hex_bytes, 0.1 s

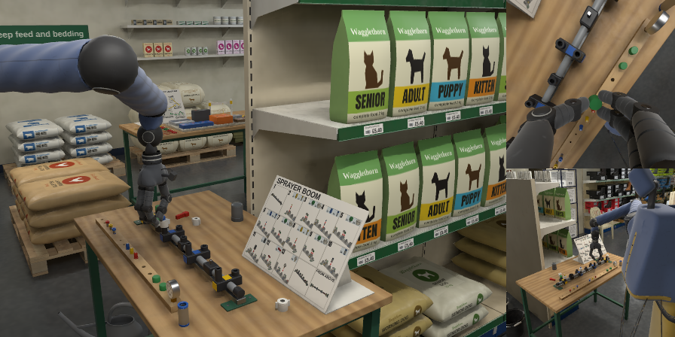R -314 556 1385, 1 100 -3, -49 -2 -87, 13, tips 0 -13 175, 15 22 178, -15 22 177. Base. Camera 1584, 0 28 96, 100 1 0

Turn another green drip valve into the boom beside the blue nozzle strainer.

7D77637FA7F180F726FFF800800800800800800800800800800800800
